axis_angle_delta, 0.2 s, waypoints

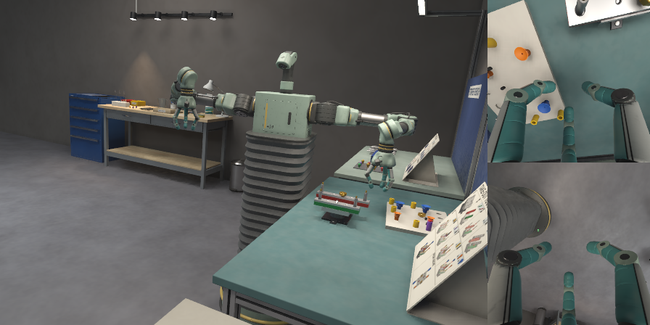R 283 -420 270, 0 0 -100, 1 -100 0, 63, tips 0 -39 147, 34 20 147, -34 20 147. L 251 502 119, 0 0 -100, 23 -97 0, 48, tips 0 32 147, 28 -16 147, -28 -16 147. Base. Camera 1818 453 513, -92 -33 -23, -36 93 7

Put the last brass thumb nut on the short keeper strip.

right position: 0.0 0.0 0.0; rotation: 0.65 -0.76 0.03 0.1; gripper: 6.2; thumb: 0.0 -0.1 0.0; index: 0.0 0.0 0.0; middle: 0.0 0.0 0.0
left position: -1.3 4.5 0.0; rotation: 0.04 -0.01 1.00 13.3; gripper: 4.8; thumb: 0.0 -0.1 0.0; index: 0.0 0.0 0.0; middle: 0.0 0.0 0.0
base: 0.0 0.0 0.0
